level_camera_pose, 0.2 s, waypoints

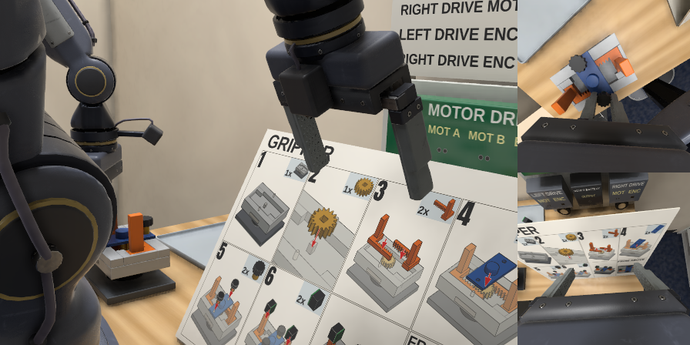R 94 108 495, 33 91 26, 61 0 -79, 110. L -242 279 843, 0 100 0, -6 0 -100, 24. Base. Camera 379, 0 22 98, 100 -1 0
R523527374533591526561500421110 L439570461500600500494500400024 B500500500

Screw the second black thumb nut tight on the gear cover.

L440570460500600500492500400000
